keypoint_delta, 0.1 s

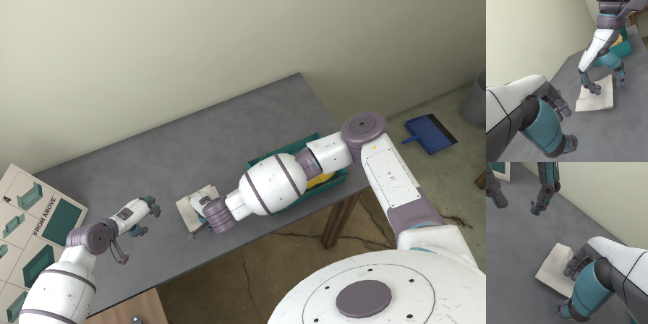R -169 1236 528, 2 100 -3, -50 3 87, 51, tips 21 22 153, 30 94 155, 6 94 154. L -344 1171 495, 12 97 21, -48 24 -84, 38, tips 21 -29 153, 30 -87 155, 6 -87 155. Base. Camera 2007, -3 85 52, 100 4 0

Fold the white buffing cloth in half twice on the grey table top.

R500502500500500500501500500t500501500m500499500 L500500500t500501500
